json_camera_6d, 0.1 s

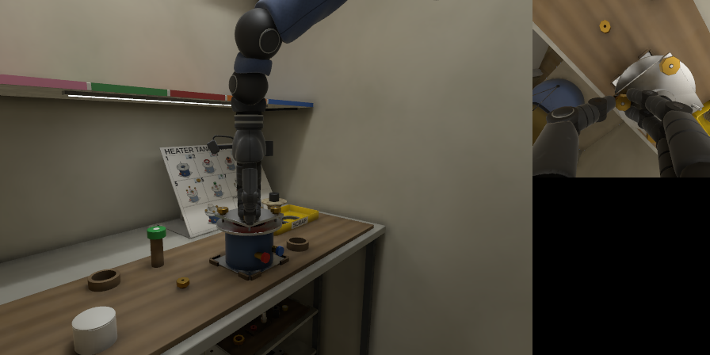R -36 75 676, 0 99 17, -8 -17 98, 14, tips 0 -20 176, 15 17 178, -15 17 178. Base. Camera 344, 1 -99 -17
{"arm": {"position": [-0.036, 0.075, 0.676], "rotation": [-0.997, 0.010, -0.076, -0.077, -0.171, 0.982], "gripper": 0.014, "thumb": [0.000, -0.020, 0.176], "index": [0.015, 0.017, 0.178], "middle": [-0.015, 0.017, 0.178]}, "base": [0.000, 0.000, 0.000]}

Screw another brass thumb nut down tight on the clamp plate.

{"arm": {"position": [-0.037, 0.074, 0.675], "rotation": [-0.968, -0.045, 0.248, 0.252, -0.163, 0.954], "gripper": 0.000, "thumb": [0.000, -0.008, 0.172], "index": [0.015, 0.010, 0.175], "middle": [-0.015, 0.009, 0.175]}, "base": [0.000, 0.000, 0.000]}
